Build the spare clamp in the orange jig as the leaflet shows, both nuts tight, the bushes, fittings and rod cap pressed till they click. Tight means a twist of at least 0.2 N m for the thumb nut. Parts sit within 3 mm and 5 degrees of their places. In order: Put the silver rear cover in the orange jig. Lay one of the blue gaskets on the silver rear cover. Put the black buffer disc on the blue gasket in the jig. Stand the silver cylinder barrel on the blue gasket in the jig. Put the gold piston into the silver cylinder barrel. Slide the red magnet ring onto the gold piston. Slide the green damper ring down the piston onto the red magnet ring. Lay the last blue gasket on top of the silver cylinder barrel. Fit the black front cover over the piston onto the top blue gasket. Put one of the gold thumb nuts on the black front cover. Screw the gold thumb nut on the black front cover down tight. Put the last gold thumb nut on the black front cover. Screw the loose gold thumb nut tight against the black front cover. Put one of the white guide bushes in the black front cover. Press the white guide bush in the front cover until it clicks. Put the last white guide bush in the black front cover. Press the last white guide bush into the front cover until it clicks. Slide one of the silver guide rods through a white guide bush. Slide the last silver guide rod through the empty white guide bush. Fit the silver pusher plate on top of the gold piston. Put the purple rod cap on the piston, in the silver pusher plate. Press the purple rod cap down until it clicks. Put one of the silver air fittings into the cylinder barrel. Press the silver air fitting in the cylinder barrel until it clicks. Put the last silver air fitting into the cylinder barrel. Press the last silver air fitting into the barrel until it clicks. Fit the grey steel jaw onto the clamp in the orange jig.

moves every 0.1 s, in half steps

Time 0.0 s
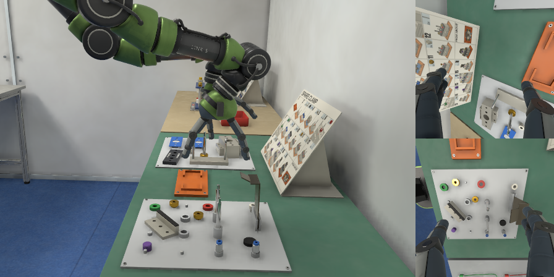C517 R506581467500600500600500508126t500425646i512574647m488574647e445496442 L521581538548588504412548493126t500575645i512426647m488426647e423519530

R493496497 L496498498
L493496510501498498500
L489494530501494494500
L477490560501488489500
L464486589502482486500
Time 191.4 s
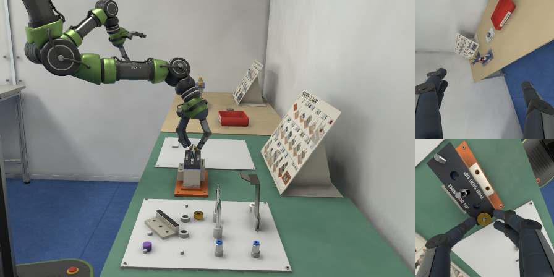C517 R491598542499600500412499548030t500476645i512523647m488523647e396531520 L419535707556550566468587462126t500575645i512426647m488426647e344535619

R500504498502394498500
R502508498501418496500
R502510498501446496500
R500510498502466498500
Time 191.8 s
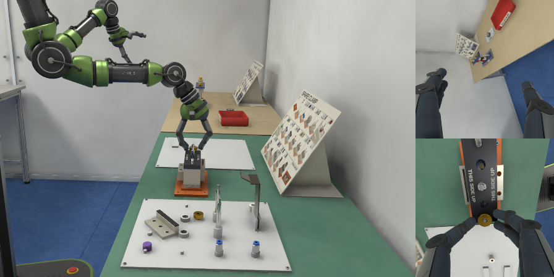C517 R491600542500600500400500496030t500476645i512523647m488523647e391532517 L419535706556550566468587462126t500575645i512426647m488426647e344535619

R500506498500482500500
R498504498
hold
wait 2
Rt500505500i500494500m500495500
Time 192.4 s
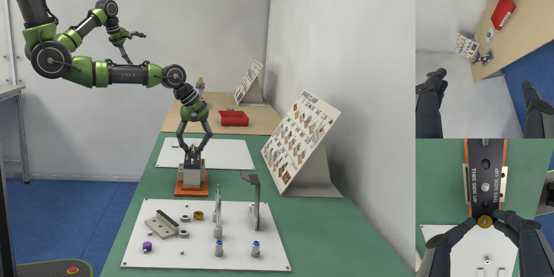C517 R491601542500600499400500490030t500476645i512523647m488523647e391532516 L419535707556550566468587462126t500575645i512426647m488426647e344535619

R498498500502502500500
Rt500505500i500494500m500495500
R498498500500504500500t500505500i500494499m500495500
R498498498500506500500t500499500i500494500m500495500
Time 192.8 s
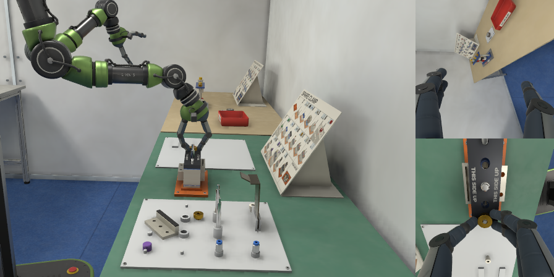C517 R491601542500600500400500491020t500480646i512517647m488518647e391532516 L419535707556550566468587462126t500575645i512426647m488426647e344535619

R498498498500508500500t500499500i500494500m500495500
R498498498500514500500t500502499i500499499m500499499
R498500498500524500500t500512496i500494497m500495498
R500500500500544500500t500520492i500489494m500489495
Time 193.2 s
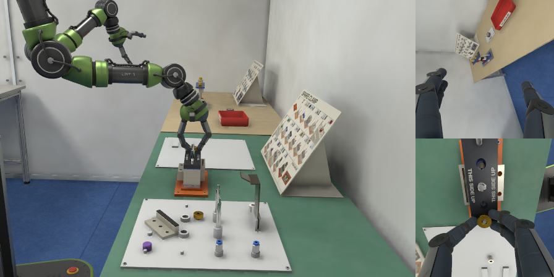C517 R491601542500600500400500499018t500480646i512515647m488516646e391532517 L418535707556550566468587462126t500575645i512426647m488426647e344535619

R498500498500566500500t500524490i500484494m500485494
R496498499500590500500t500522491i500485494m500485494
R496498499500608498500
R496498499498620498500
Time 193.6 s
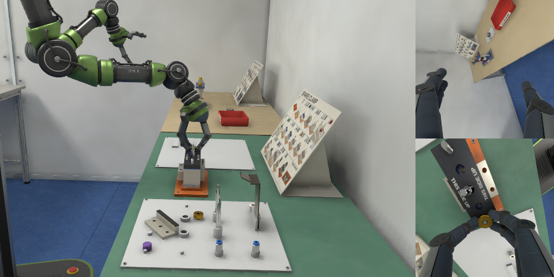C517 R491601542499600501406499533015t500482645i512514646m488515646e395531519 L419535706556550566468587462126t500575645i512426647m488426647e344535619

R496498501498624498500
R498498500498626500500
R498498500498626500500
R498498500498626500500
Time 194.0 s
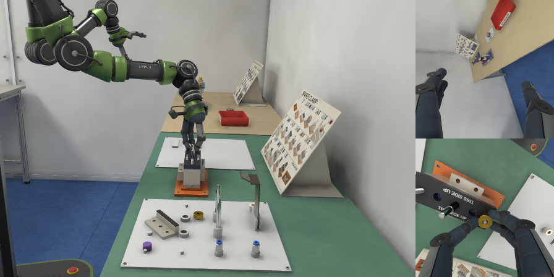C517 R491601542500600501456499590015t500482645i512514646m488515646e405527525 L419535706556550566468587462126t500575645i512426647m488426647e344535619

R498498500498626500500
R498498500498626500500
R498496500500626502500
R498496500500626502500
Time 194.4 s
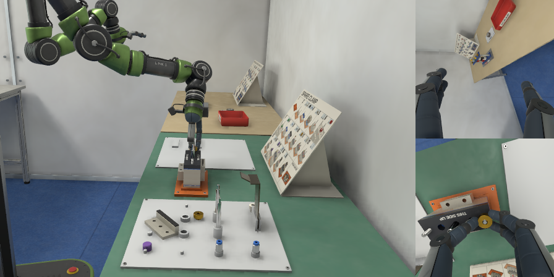C517 R491601542501600500524500597015t500482645i512514646m488514646e418519529 L419535706556550566468587462126t500575645i512426647m488426647e344535619

R498496500500622502500
R498496498500606502500
R498496500500584502500
R498496498500554502500
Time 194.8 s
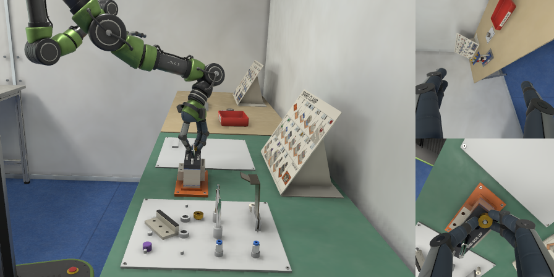C517 R491601542501600499575500566015t500482645i512514646m488515646e427513529 L419535707556550566468587462126t500575645i512426647m488426647e344535619

Rt500519492i500486494m500487495
Rt500520491i500484493m500485494
Rt500515494i500488495m500490496
Rt500514495i500489496
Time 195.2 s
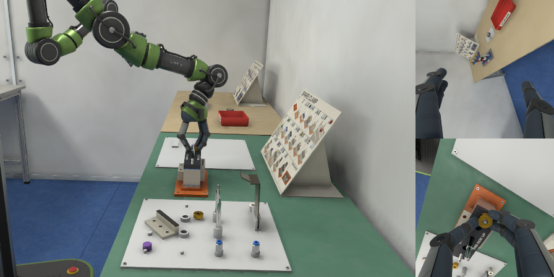C517 R491601542500600499583500556015t500482645i512514646m488515646e429511528 L419535707556550566468587462126t500575645i512426647m488426647e344535619

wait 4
R498496498
hold
hold
Rt500507498i500494498m500495498
R498494498500496500500t500499500i500499500m500499500
R498492498500486500500t500499500i500501500m500501500
R498488498500474500500t500497500i500503500m500503500
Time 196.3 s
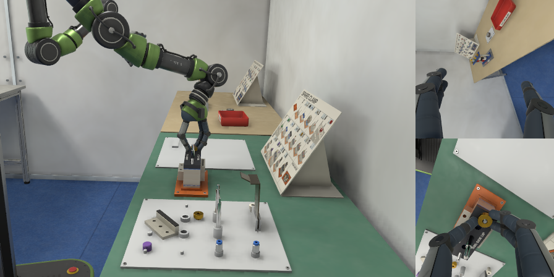C517 R491600542500600500580500560020t500480645i512516647m488517647e429511528 L419535707556550566468587462126t500575645i512426647m488426647e344535619

R498486498500462500500t500497500i500504500m500504500
R498486498500450500500t500495500i500507500m500506500
R498490498500426500500t500497500
R498494498500402500500
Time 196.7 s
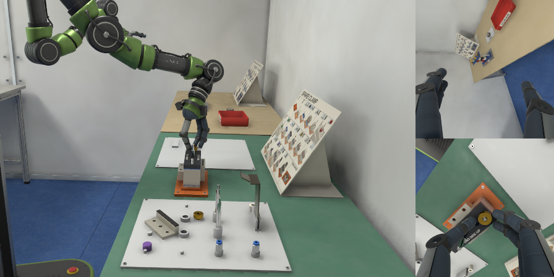C517 R491599542500600500563500578029t500476646i512522647m488521647e425515529 L419535706556550566468587462126t500575645i512426647m488426647e344535619

R498496498500384500500
R496498499500374500500m500501500
R496498499498372500500
R495498497498370498500
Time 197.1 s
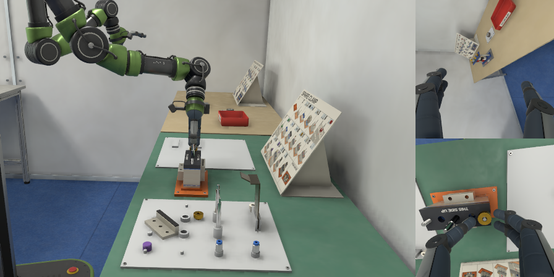C517 R491598542499600501493499600031t500476645i512524647m488523647e414522528 L419535707556550566468587462126t500575645i512426647m488426647e344535619

R495498497500370498500
R495498497500370498500
R497498496500370498500
R497498496500370498500
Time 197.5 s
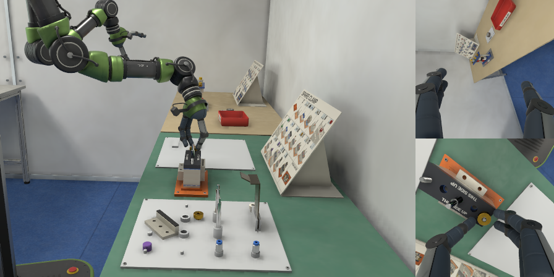C517 R491598542499600500428499569031t500476645i512524647m488523647e401529523 L419535707556550566468587462126t500575645i512426647m488426647e344535619

R497498496500370498500
R500498498500376498500
R500502498501396496500
R502506498501420496500
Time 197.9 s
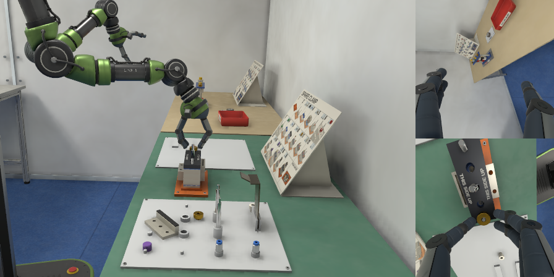C517 R491598542499600499401499511031t500476645i512524647m488523647e392532518 L419535706556550566468587462126t500575645i512426647m488426647e344535619

R502510498502446498500
R500512498502466498500
R500508498502482500500
hold
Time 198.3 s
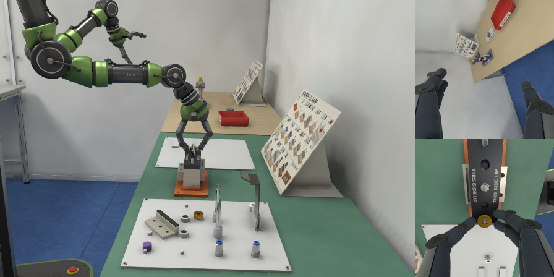C517 R491600542500600500400500491031t500476645i512524647m488523647e391532516 L419535707556550566468587462126t500575645i512426647m488426647e344535619

R498500498500496500500
hold
hold
hold
R498498500500502500500t500505500i500494499m500495500
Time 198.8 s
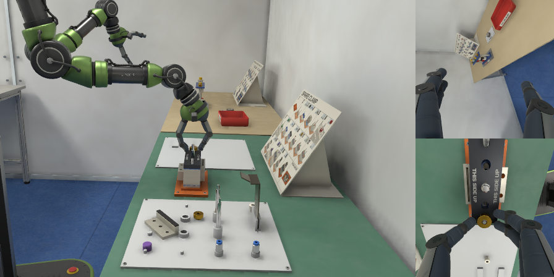C517 R491600542500600500401500490031t500476645i512524647m488523647e391532516 L419535707556550566468587462126t500575645i512426647m488426647e344535619

hold
R498498500500504500500t500505500i500494500m500495500
R498500500500504500500t500501500i500495500m500495500
R498500500500506500500t500499500i500495500m500495500
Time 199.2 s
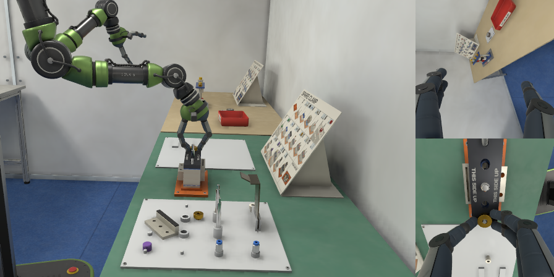C517 R491600542500600500400500492021t500479646i512517647m488517647e391532516 L419535707556550566468587462126t500575645i512426647m488426647e344535619

R498500498500508500500t500499500i500495500m500495500
R498498498500514500500i500495500m500495500
R498498498500524500500t500506498i500497499m500496499
R500498498500544500500t500517494i500490496m500490496
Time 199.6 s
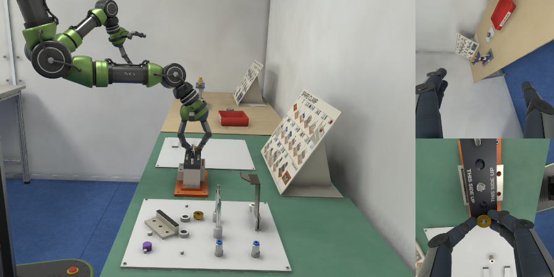C517 R491600542500600500400500501019t500479646i512514647m488515647e391532517 L418535707556550566468587462126t500575645i512426647m488426647e344535619

R500500500500564500500t500526488i500484492m500483491
R500498500500578498500t500527487i500482491m500481490
R498498498500582498500i500481491m500480491
R498496498500584498500
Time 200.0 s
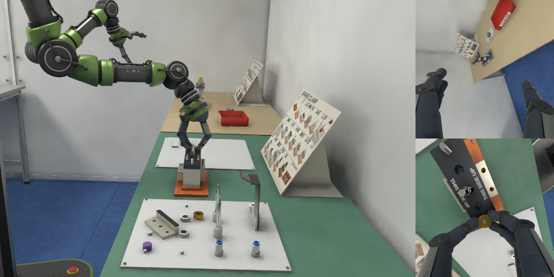C517 R491601542500600500407500536015t500481644i512513646m488514646e394531519 L419535707556550566468587462126t500575645i512426647m488426647e344535619

R498496498500582498500
R498496498500576500500
R498496498500568500500
R498496498498546500500
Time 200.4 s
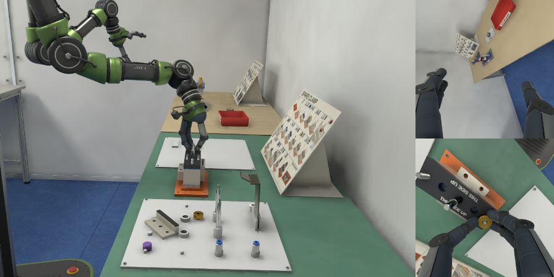C517 R491601542500600501433500575014t500482644i512512646m488514646e399529522 L419535706556550566468587462126t500575645i512426647m488426647e344535619

R500496500
hold
R500496500500504500500t500524489i500483492m500478490
hold
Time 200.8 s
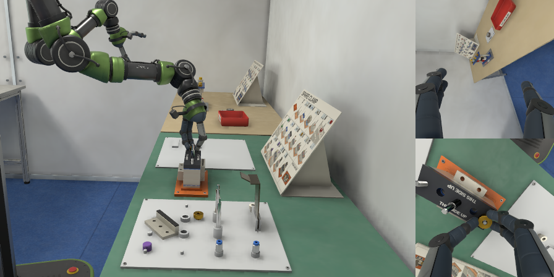C517 R491601542500600500439500579014t500482644i512512646m488515646e401528523 L419535706556550566468587462126t500575645i512426647m488426647e344535619

hold
hold
R500498500500512498500
R500498500500522498500
R500496500500530500500
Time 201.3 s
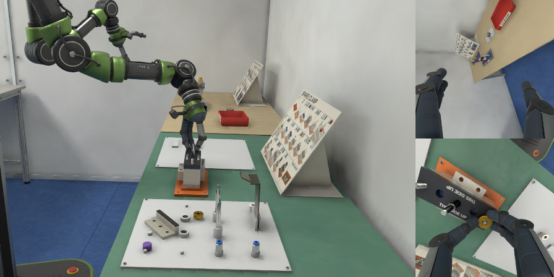C517 R491601542500600500443500582014t500482644i512512646m488515646e402528524 L419535706556550566468587462126t500575645i512426647m488426647e344535619

R500496500500530500500
R500496500500522500500
hold
hold
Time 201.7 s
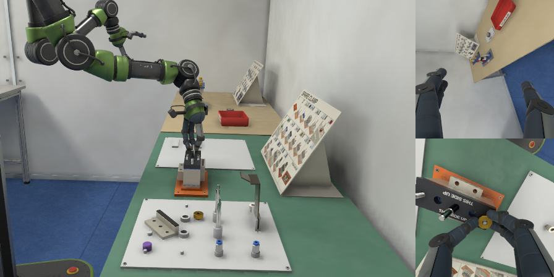C517 R491601542500600500453500588014t500482644i512512646m488515646e404527525 L419535707556550566468587462126t500575645i512426647m488426647e344535619

hold
hold
R500496500500514500500
R500496500500524500500
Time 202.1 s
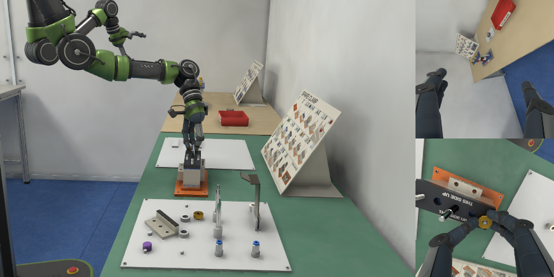C517 R491601542500600500457500590014t500482644i512512646m488515646e405527525 L419535706556550566468587462126t500575645i512426647m488426647e344535619

R500498500500532500500
R500496500500532498500
hold
hold
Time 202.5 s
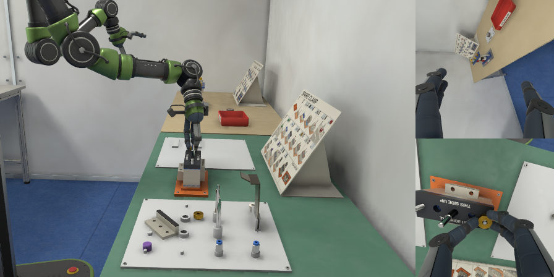C517 R491601542500600500471500596014t500482644i512512646m488515646e408525526 L419535707556550566468587462126t500575645i512426647m488426647e344535619

R500496500500506500500
hold
hold
hold
R500496500500512500500
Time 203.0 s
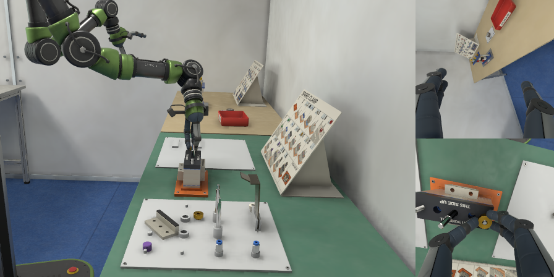C517 R491601542500600500473500596014t500482644i512512646m488515646e408525526 L419535706556550566468587462126t500575645i512426647m488426647e344535619

R500496500500524500500
R500496500500532500500t500523490m500477489
R500496500500532500500
hold
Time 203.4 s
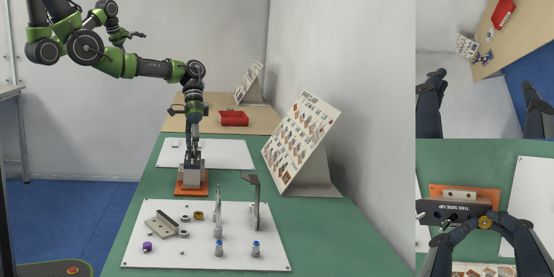C517 R491601542500600500484500599014t500482644i512511646m488515646e411524527 L419535706556550566468587462126t500575645i512426647m488426647e344535619

hold
R502498498500506500500
hold
hold
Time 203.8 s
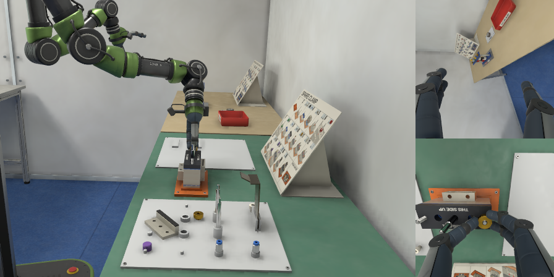C517 R491601542500600500491500600014t500482644i512511646m488515646e412523528 L418535707556550566468587462126t500575645i512426647m488426647e344535619

hold
R500496498500512498500
R500496498500524498500
R500496498500532498500
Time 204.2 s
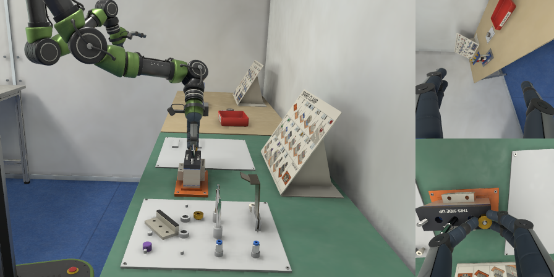C517 R491601542500600500498500600014t500482644i512511646m488515646e413522528 L419535707556550566468587462126t500575645i512426647m488426647e344535619

R502496498500532500500
R502496498500524500500
hold
hold
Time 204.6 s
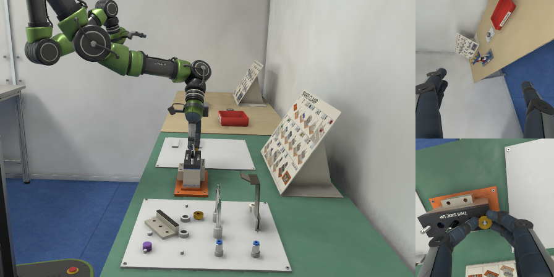C517 R491601542500600500510500600014t500482644i512511645m488515646e415521529 L419535707556550566468587462126t500575645i512426647m488426647e344535619

hold
hold
R502496498500514500500
R502496498500524500500i500485493m500476488
R502496498500532500500
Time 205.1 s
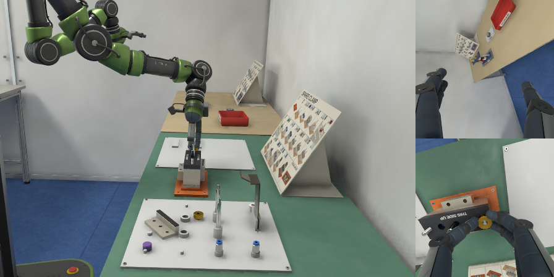C517 R491601542500600500515500599014t500482644i512511645m488515647e416520529 L418535707556550566468587462126t500575645i512426647m488426647e344535619

R502498498500532500500
R502498498500524500500
hold
hold
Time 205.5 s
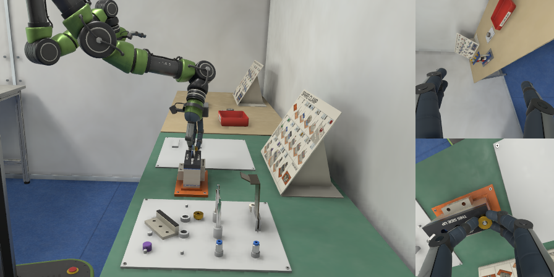C517 R491601542500600500528500596014t500482644i512511645m488515646e419518529 L419535707556550566468587462126t500575645i512426647m488426647e344535619

hold
hold
R499498496500514498500
R499496496500526498500
